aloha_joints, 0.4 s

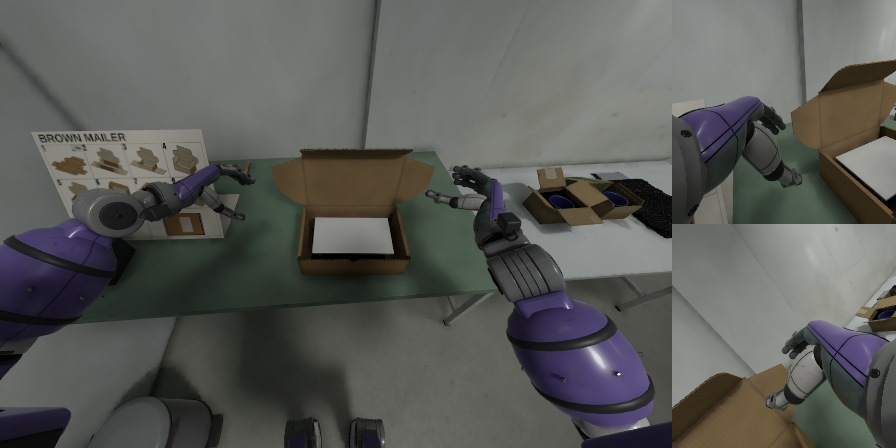R joints 8 32 -1 130 -7 -36 111, 501 -233 1060, 78 57 -25, 61 -77 16, 72, tips 15 4 125, 21 91 125, 3 90 125, -13 91 122. L joints 25 52 -8 113 70 -39 16, 505 210 1014, 26 -57 -78, -92 11 -38, 73, tips 15 -3 124, 21 -91 125, 4 -91 125, -12 -91 122. Torso joints 485. Base. Head 0 51. Camera 134 0 1371, 63 0 -77, 0 -100 0
[0.443, 0.908, -0.139, 1.980, 1.221, -0.681, 0.286, 0.76, 0.015, -0.003, 0.124, 0.021, -0.091, 0.125, 0.004, -0.091, 0.125, -0.012, -0.091, 0.122, 0.139, 0.560, -0.020, 2.270, -0.125, -0.634, 1.943, 0.75, 0.015, 0.004, 0.125, 0.021, 0.091, 0.125, 0.003, 0.090, 0.125, -0.013, 0.091, 0.122, 0.485, 0.000, 0.000, 0.000, 0.000, 0.884]

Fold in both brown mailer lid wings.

[0.349, 0.754, -0.037, 2.025, 1.013, -0.636, 0.575, 0.76, 0.015, -0.002, 0.124, 0.021, -0.091, 0.125, 0.004, -0.091, 0.125, -0.012, -0.091, 0.122, 0.186, 0.602, -0.010, 2.141, 0.050, -0.575, 1.998, 0.75, 0.015, 0.003, 0.125, 0.021, 0.091, 0.125, 0.004, 0.089, 0.125, -0.013, 0.092, 0.122, 0.485, 0.000, 0.000, 0.000, 0.001, 0.884]
